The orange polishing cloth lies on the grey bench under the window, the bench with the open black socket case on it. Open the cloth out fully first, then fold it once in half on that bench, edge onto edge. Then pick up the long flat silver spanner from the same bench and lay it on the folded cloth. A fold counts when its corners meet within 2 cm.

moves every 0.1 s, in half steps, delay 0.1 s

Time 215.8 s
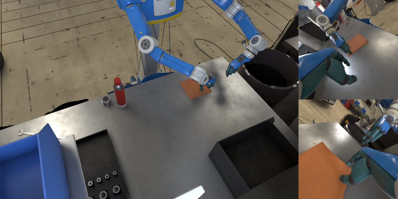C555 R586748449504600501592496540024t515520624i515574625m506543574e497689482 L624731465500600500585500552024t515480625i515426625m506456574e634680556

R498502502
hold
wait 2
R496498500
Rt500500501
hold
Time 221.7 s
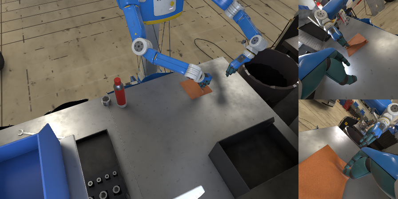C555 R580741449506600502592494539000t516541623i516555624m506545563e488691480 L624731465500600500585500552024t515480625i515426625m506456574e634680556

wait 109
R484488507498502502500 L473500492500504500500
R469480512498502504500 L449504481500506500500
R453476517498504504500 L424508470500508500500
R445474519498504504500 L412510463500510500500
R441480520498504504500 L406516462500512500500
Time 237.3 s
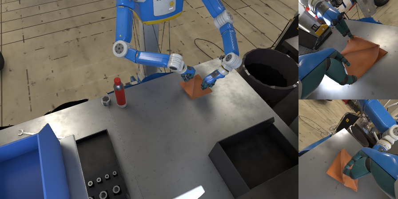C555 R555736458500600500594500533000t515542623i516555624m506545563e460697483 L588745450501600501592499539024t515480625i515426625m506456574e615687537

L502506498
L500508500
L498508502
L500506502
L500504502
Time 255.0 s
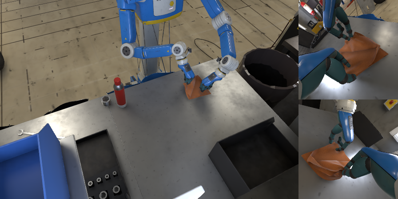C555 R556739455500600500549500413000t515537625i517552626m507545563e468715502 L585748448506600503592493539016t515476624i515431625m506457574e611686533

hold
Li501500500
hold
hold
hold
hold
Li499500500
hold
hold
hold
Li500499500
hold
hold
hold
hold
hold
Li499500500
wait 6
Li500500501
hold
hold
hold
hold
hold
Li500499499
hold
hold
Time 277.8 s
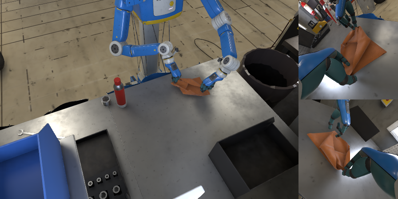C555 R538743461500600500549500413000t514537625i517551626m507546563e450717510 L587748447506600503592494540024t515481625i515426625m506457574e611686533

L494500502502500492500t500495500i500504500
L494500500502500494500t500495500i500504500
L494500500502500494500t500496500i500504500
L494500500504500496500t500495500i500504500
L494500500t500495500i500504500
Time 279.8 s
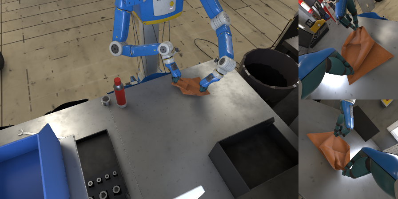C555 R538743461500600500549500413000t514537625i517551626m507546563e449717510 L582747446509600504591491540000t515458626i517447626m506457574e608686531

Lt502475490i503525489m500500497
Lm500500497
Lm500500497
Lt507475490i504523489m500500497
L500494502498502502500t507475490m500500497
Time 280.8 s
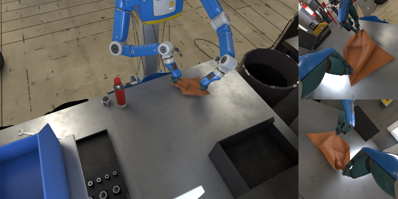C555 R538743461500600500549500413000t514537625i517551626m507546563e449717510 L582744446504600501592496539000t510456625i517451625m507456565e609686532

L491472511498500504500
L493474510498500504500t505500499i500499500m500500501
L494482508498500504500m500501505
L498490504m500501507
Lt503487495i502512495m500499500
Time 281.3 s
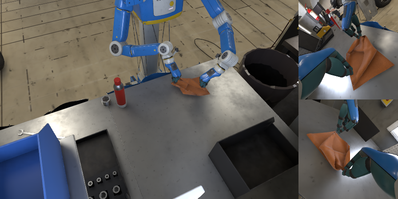C555 R538743461500600500549500413000t514537625i517551626m507546563e449717510 L580739448500600500592500539000t513459625i517448626m506456566e612687535

Lt502494498i501506498m500500497
Li501504499m500500497
Lt503496499
Lm500500502
hold
Lm500500502
Lt502496498
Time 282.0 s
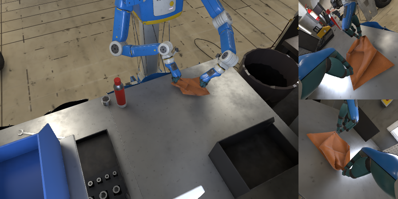C555 R538743461500600500549500413000t514537625i517551626m507546563e449717510 L580739447500600500592500539000t513459624i517448626m506456567e612687535

Li501503499
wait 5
Lt501496499
hold
hold
Li500502499
hold
Lt501497498
hold
hold
L512500501502492496500m500500501
L524504501502486494500t501504500i499495501m500500502
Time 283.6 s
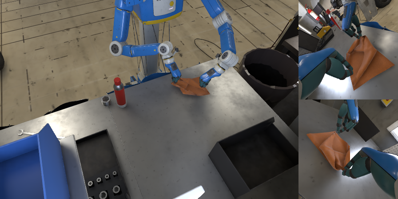C555 R538743461500600500549500413000t514537625i517551626m507546563e449717510 L580739447500600500592500539000t513459623i518448625m506456568e612687535

L522506501502488496500t501513501i499486502m500500505
L508508502t501517501i498481501m500500506
L500510502t501514501i499486500
L498512502i499493499
L500510502t501502500
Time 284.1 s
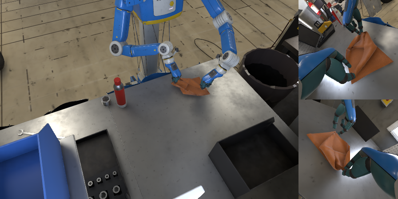C555 R538743461500600500549500413000t514537625i517551626m507546563e449717510 L584741447502600501589497546014t514474624i516432627m506456574e613687536

L500510502i499500499
L500512502
L498512502t500499500
L498512504
L498510504
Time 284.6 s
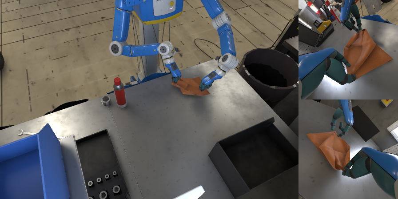C555 R538743461500600500549500413000t514537625i517551626m507546563e449717510 L584745447502600501589497546017t515476624i515431625m506456574e612688536

L500508502
L500506502
L500504502
hold
Li499501500
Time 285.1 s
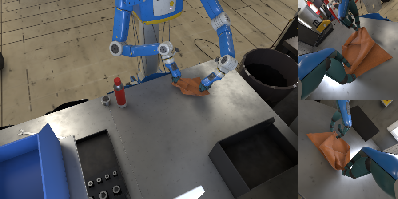C555 R538743461500600500549500413000t514537625i517551626m507546563e449717510 L584748447502600501589497545016t515475624i515431625m506456574e611689535

Lt500499500
Li499502500
Li500502500
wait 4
L500500502
hold
Li501500500
hold
hold
hold
Li499499500
Li499499501
hold
hold
hold
Li500498500
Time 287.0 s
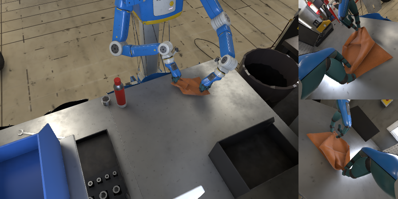C555 R538743461500600500549500413000t514537625i517551626m507546563e450717510 L584748447502600501589498546015t515474624i515433626m506456574e611689535

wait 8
Li499498500
hold
hold
L500500502
hold
Li500498500
hold
hold
hold
L498498502500500498500t500496500i500503500
L496498502502500496500i500504500
L494498500502500496500
L494498500502500496500t500496500i500504500
L494498498i500504500e498490492
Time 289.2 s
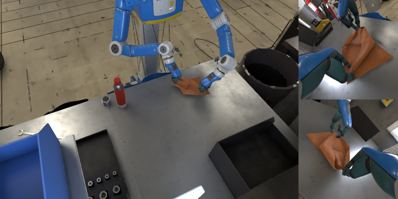C555 R538743461500600500549500413000t514537625i517551626m507546563e450717510 L583748447504600502589496546010t515471624i515435625m506456574e611689535

L494498498502500498500t500497500i500504500
L494498498502500496500t500497500i500504500
L492500498502500496500t500497500i500504500
L492498498502500496500t500496500i500504500
L494498500502500494500i500503500
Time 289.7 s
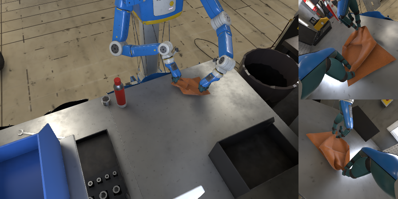C555 R538743461500600500549500413000t514537625i517551626m507546563e449717510 L582748446507600503589492545003t515467624i516441625m506456574e610687533

L496498500502500496500t500496500i500503500
L498498500502500498500t500496500i500503500
L498498502500500500500t500496500i500503500
Lt500496500i501503500
L500498502498500502500t500495500i501504500
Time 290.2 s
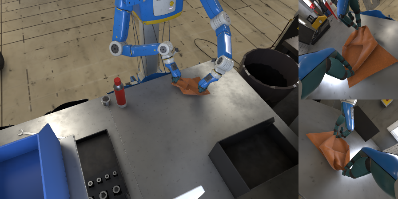C555 R538743461500600500549500413000t514537625i517551626m507546563e449717510 L581748446510599505589489545000t515462624i516446625m506456574e609686532

L502498502t500494500
Lt500493499i501505499
Lt500493499i501506498
Lt500496498i500503499
Lt500488495i501511496m500500498
Lt502480492i503519493m500500497
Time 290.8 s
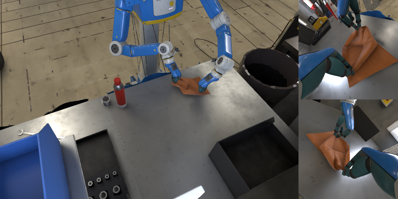C555 R538743461500600500549500413000t514537625i517551626m507546563e449717510 L581748446509600504589491545000t515460626i517446626m506456574e609686532

Lt502475490i504523490
Lm500500497
Lm500500497
Lm500500497
Lm500500497
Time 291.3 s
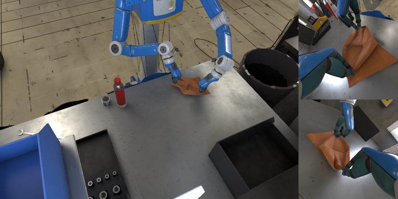C555 R538743461500600500549500413000t514537625i517551626m507546563e449717510 L581748446509600504589490545000t515461625i517448626m506456570e609686532

Lm500500497
Lm500500497
Lm500500497
Lm500500497
hold
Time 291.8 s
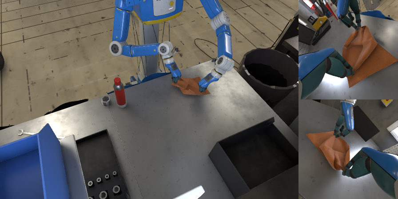C555 R538743461500600500549500413000t514537625i517551626m507546563e449717510 L581748446509600504589490545000t515461625i517448626m507456566e609686532

Lm500499498
hold
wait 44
L498496502
L498492502500498502500
L498486502498498504500
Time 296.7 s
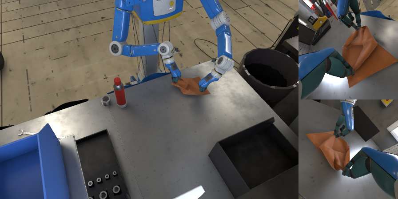C555 R538743461500600500549500413000t514537625i517551626m507546563e449717510 L581748446508600504589491545000t515461625i517448626m507455563e609686532

L498482504496500508500
L496476506496500508500
L494472506496500508500
L492472506496500506500
L492476506496500506500
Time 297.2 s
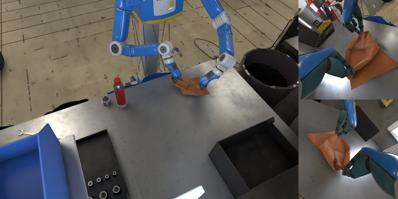C555 R538743461500600500549500413000t514537625i517551626m507546563e449717510 L580743446502600502589498546000t515460625i517448626m507455563e611687534

L494484504
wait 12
L500496502
hold
hold
hold
hold
hold
hold
hold
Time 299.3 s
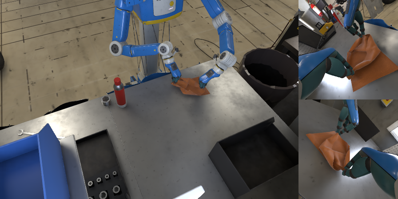C555 R538743461500600500549500413000t514537625i517551626m507546563e449717510 L579740446500600500589500546000t515460625i517448626m507455563e612687536

hold
hold
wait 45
R504476494 L506482506500492500500
R507452484500498500500 L516464507500482500500
R512432473500496500500 L527450510500474500500
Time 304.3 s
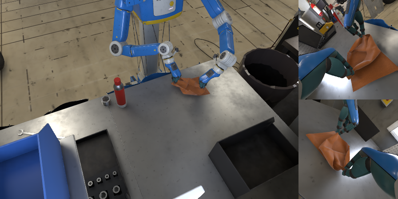C555 R538742460500600500549500413000t514537625i517551626m507546563e450717509 L579739447500600501588500548000t515460625i517448626m507455563e613687536

R514424469 L529444512500470500500
R516420463500498500500 L531442510500468500500
R518420459500498500500 L532440506498468500500
R519426453500496500500 L534440500500468500500
R521432447 L534442496500468500500
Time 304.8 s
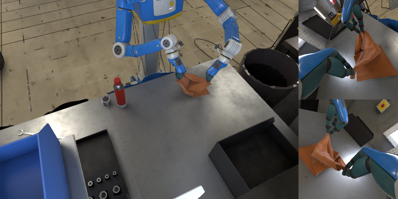C555 R542723451500600500551500414000t514537625i517551626m507546563e458711497 L587725448500600500572500570000t515460625i517448626m507455563e622685543

R522436439500498500500 L535438488500468500500
R522440437500498500500 L537438482500468500500
R522444435 L539440476500468500500
R524448434500498500500 L538442472500468500500
R524448432 L538440470500468500500
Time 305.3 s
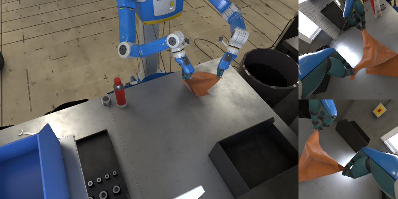C555 R548708435500600501553501415000t514537625i517551626m507546563e468700484 L597711444500600500549500587000t515460625i517448626m507455563e627679543

R524448432498498500500 L538440468500468498500
R524448432 L540440464498468498500
R524448434498498498500 L538442460498468500500
R524448434 L536442458500468500500
R524448434500498500500 L533442454500468498500
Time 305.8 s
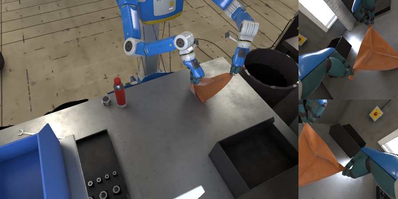C555 R555695417500600501554501416000t514537625i517551626m507546563e479685475 L607696435500600500521500598000t515460625i517448626m507455563e626669537

R524448434500496500500 L533442450500470498500
R524446434 L533444448500470498500
R524446432498498498500 L531444446498470498500
R524450434498498500500 L527446446498472498500
R517460451498498500500 L522458459500478498500
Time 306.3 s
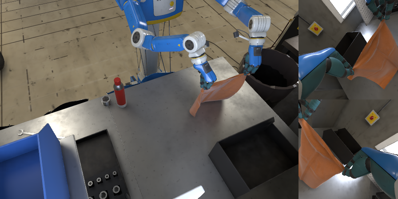C555 R562682398500600501557501418000t514537625i517551626m507546563e491666469 L617682421500600500493500600000t515460625i517448626m507455563e618655525

R512468465 L514468473500484498500
R503484484 L507482490498490498500
R500492498
hold
hold
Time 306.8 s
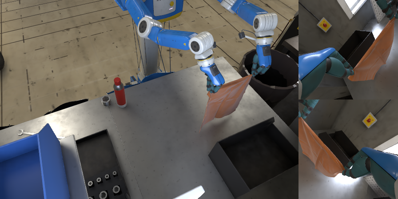C555 R566676390500600501557501418000t514537625i517551626m507546563e499652469 L620675414500600500481500598000t514460625i517448626m507455563e611646519

R496498502
hold
hold
hold
hold
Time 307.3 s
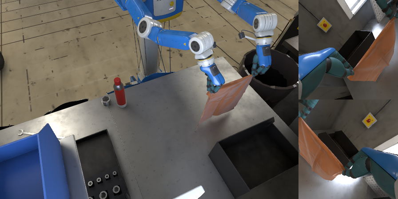C555 R566676390500600501557501418000t514537625i517551626m507546563e499652469 L620675414500600500481500598000t514460625i517448626m507455563e611646519

hold
hold
hold
hold
hold
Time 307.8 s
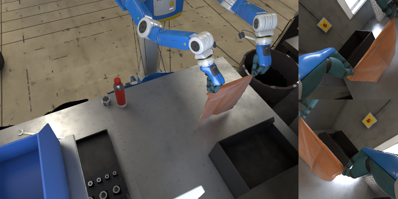C555 R566676390500600501557501418000t514537625i517551626m507546563e499652469 L620675414500600500481500598000t514460625i517448626m507455563e611646519

hold
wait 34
R491516521498498500500 L493518518
R482534539 L486538535
R473550556 L479554553e553558545
R470554568 L474556568e555562555
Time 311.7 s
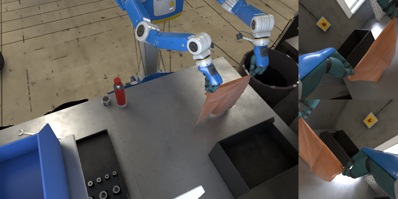C555 R564680393500600500558500418000t514537625i517551626m507546563e495660468 L619679417501600500481500598000t514460625i517448626m507455563e615652522

R466560574 L469560578
R466558574 L469558578
R468560572500500500500 L470560574
R470562568e450568529 L472564570
R470566566 L472566568502500502500
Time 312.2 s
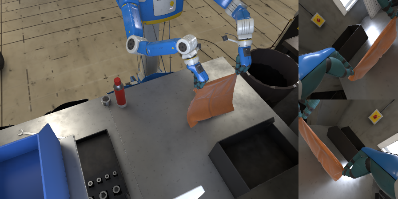C555 R557695411500600499558499419000t514537625i517551626m507546563e480683474 L612695434501600499481501598000t514460625i517448626m507455563e627668537

R468568566 L470568568
R470568566 L472566568
R470568566 L472568570
R470566566 L472566570e511536555
R470568568 L470568570
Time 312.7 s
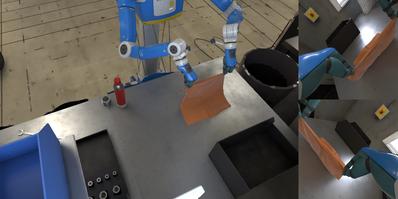C555 R549713428500600499558499419000t514537625i517551626m507546563e468699484 L604713451500600500481500598000t514460625i517448626m507455563e631681552

R470566566 L472568568
R470568566 L472570568
R470568566 L472568568
R470570566 L472568568
R470568564 L472566566
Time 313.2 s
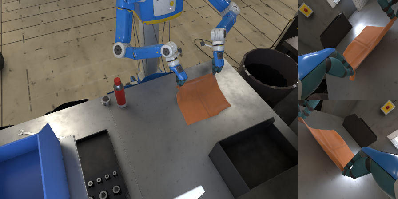C555 R542731445500600499558499419000t514537625i517551625m507546563e456711498 L597731468500600500481500598000t514460625i517448626m507455563e632691566

R470566562 L474566566
R475552550 L479554553
R484536535 L484536537
R491518517 L491518519
hold
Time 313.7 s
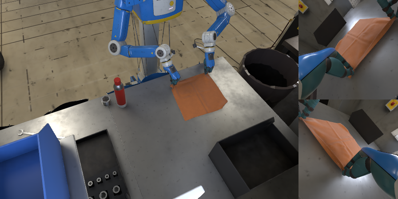C555 R536746459500600499558499419000t514537625i517551625m507546563e447717512 L591746482500600500481500598000t514460625i517448626m507455563e630698579

hold
hold
L500498502
hold
hold
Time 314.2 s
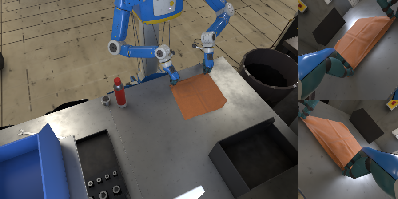C555 R536747459500600499558500419000t514537625i517551625m507546563e447717513 L591747483500600500481500598000t514460625i517448626m507455563e630698579

hold
hold
hold
hold
hold
hold
R498498500
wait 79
R486496505 L488496505
R473496510 L475496510
R461496514 L461496514
R455496515 L455496517
R451498517 L451496517
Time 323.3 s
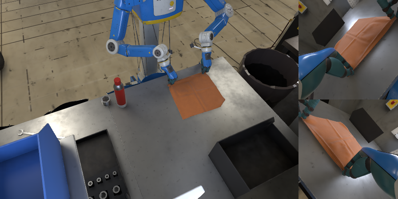C555 R532747461500600499558500419000t514537625i517551625m507546563e443717515 L586747484500600500480500598000t514460625i517448626m507455563e628700579

R451498517 L451498517e485514491
R453496517502500500500 L451498519
R455496517 L453496517
R465498514 L463498514
R475498512 L475496510
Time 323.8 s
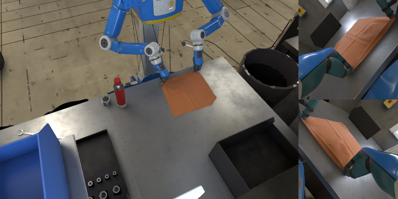C555 R519747465500600500558500419000t514537625i517551625m507546563e431715521 L574747489500600500480500598000t514460625i517448626m507455563e623704577

R486496507 L488498507
L496498502
L500498502
hold
hold
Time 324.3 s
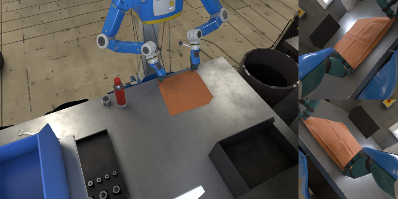C555 R516747466500600500558500419000t514537625i517551625m507546563e428714523 L570747490500600500481500598000t514460625i517448626m507455563e622706576

R500498502
hold
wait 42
R502494500 L502494500
R511482489500502500500 L511480489
R525466476 L523462477
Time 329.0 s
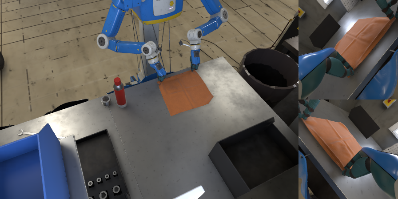C555 R516747466500600500558500418000t514537625i517551625m507546563e428714523 L571746489500600500481500598000t514460625i517448626m507455563e622706576

R536454462 L534444464
R543444453 L541434455
R545440449 L545428451
R543440451 L543428453e524458463
R543438453 L541426455e524456463
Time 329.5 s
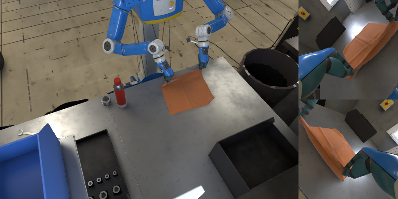C555 R527734455500600500557500418000t514537625i517551625m507546563e440713509 L580731478500600500481500598000t514460625i517448626m507455563e626699569

R543436453 L541426455
R543440453 L541428455
R543440451 L543428453498502500500
R543440451 L543428453
R545438453 L543426453
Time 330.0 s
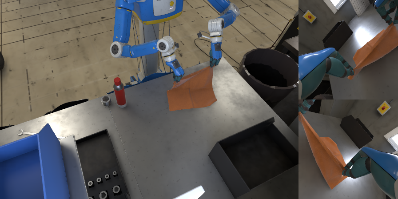C555 R538719442500600501557501418000t514537625i517551625m507546563e454707494 L592713466500600500481500598000t514460625i517448626m507455563e631688559

R545438455 L543426455
R547440455498500498500 L546428457
R547440453 L548428457
R547440453 L547428455
R547440455 L545428455
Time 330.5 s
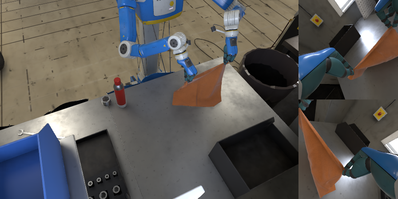C555 R551704429500600500557500418000t514537625i517551625m507546563e469696481 L604695454500600500482500598000t514460625i517448626m507455563e633677550

R547440455 L545428455
R547440453 L545430455
R549442451 L545432453
R549446447 L547436449
R551450443 L549440443
